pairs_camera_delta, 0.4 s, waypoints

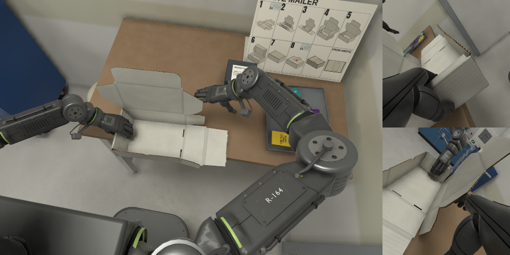R 77 -63 812, -1 41 91, -97 -22 8, 81, tips 13 -31 89, 17 110 90, 3 110 91, -11 111 87, -25 104 72. L -264 29 888, 1 41 91, -100 -5 4, 22, tips 13 -35 102, 18 -69 105, 4 -70 105, -10 -70 101, -23 -71 91. Base. Camera 1652, 1 -42 -91

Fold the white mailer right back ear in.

R: position x=-2 y=+8 z=-3 rotation rx=-0.3 ry=-0.2 rz=-0.1 grip=-1 thumb thumb_x=+0 thumb_y=+0 thumb_z=+0 index index_x=+0 index_y=+0 index_z=+0 middle middle_x=+0 middle_y=+0 middle_z=+0 little little_x=+0 little_y=+2 little_z=-2 | L: position x=-2 y=+2 z=+5 rotation rx=+0.0 ry=-0.2 rz=-0.3 grip=-16 thumb thumb_x=+4 thumb_y=-29 thumb_z=-17 index index_x=-1 index_y=+20 index_z=-4 middle middle_x=+0 middle_y=+11 middle_z=-2 ring ring_x=+0 ring_y=+7 ring_z=-1 little little_x=+0 little_y=+3 little_z=+0 | base forward=+0 left=+0 turn_left=+0.0
